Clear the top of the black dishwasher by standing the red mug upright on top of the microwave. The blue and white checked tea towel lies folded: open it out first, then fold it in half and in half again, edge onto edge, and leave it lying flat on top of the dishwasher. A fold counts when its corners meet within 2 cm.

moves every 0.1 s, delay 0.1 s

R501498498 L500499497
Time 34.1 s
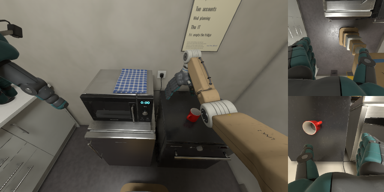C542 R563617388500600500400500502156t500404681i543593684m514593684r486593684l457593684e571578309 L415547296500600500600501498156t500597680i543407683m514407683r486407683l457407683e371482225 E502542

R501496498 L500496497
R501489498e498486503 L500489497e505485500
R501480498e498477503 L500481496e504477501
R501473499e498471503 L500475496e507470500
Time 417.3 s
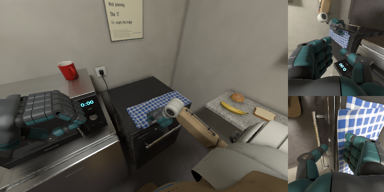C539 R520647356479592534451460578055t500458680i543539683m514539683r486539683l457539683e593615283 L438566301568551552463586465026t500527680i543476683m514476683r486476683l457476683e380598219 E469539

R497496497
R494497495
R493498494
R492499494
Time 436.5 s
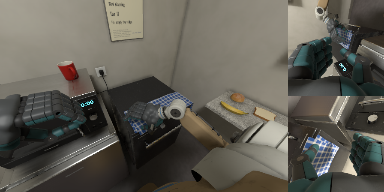C539 R487623342426563524440422519110t500428681i543564684m514564684r486564684l457564684e595614280 L438565301568551552463586465026t500527680i543476683m514476683r486476683l457476683e380598219 E469539

R510505489t500511500i500489500m500489500r500489500l500489500
R509505490501500502500t500511500i500489500m500489500r500489500l500489500
R506505493t500511500i500489500m500489500r500489500l500489500
R504505496500500501500t500511500i500488500m500488500r500488500l500488500
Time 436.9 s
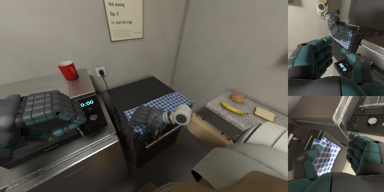C539 R491626338424561525442420518086t500439681i543551684m514551684r486551684l457551684e603610274 L438565301568551552463586465026t500527680i543476683m514476683r486476683l457476683e380598219 E469539

R502505497t500511500i500488500m500488500r500488500l500488500
R501505497500500501500t500511500i500488500m500488500r500488500l500488500
R502505497t500512500i500494500m500494500r500494500l500494500
R503505497t500512499i500495499m500495499r500495499l500495499
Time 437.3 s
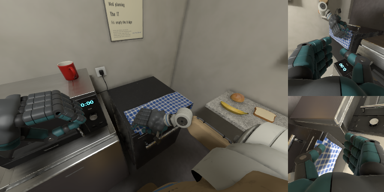C539 R492629337423560525443420518061t500450681i543537684m514537684r486537684l457537684e604610270 L438565301568551552463586465026t500527680i543476683m514476683r486476683l457476683e380598219 E469539

R502505498t500512499
R502506498t500504499i500496499m500496499r500496499l500496499
R502505497501501501500t500501500i500499500m500499500r500499500l500499500
R502505497t500501500
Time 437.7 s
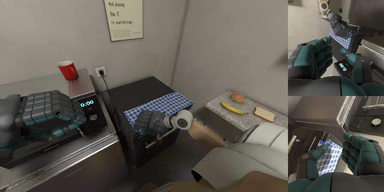C539 R492632337423559525443420518048t500459680i543533683m514533683r486533683l457533683e603611267 L438565301568551552463586465026t500527680i543476683m514476683r486476683l457476683e380598219 E469539

R502505497500500501500t500507499i500498500m500498500r500498500l500498500
R502505498t500502500i500501500m500501500r500501500l500501500
R503506498t500502500i500499500m500499500r500499500l500499500
R502506497t500501500i500501500m500501500r500501500l500501500
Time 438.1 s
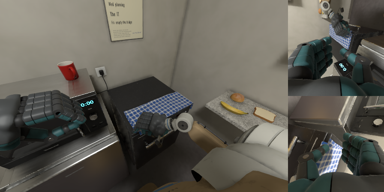C539 R493635336423558525445419518045t500462680i543533683m514533683r486533683l457533683e603611263 L438565301568551552463586465026t500527680i543476683m514476683r486476683l457476683e380598219 E469539

R502505497500500501500
R502505497
R502505497
R502505497501500500500
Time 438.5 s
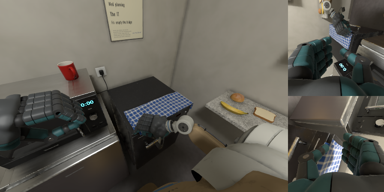C539 R494638335422558525445418518045t500462680i543533683m514533683r486533683l457533683e603612260 L438565301568551552463586465026t500527680i543476683m514476683r486476683l457476683e380598219 E469539

R503505498
R503505498500500501500
R502505497500500501500
R502505497
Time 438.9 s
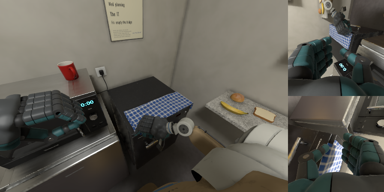C539 R495640335422557525446418517045t500463680i543533683m514533683r486533683l457533683e602612257 L438565301568551552463586465026t500527680i543476683m514476683r486476683l457476683e380598219 E469539

hold
hold
R500499499
hold
R500500499
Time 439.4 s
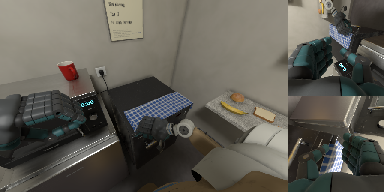C539 R495642334422557525446418517045t500463680i543533683m514533683r486533683l457533683e602612256 L438565301568551552463586465026t500527680i543476683m514476683r486476683l457476683e380598219 E469539

R499506499
R498513499
R496515501
R494513504
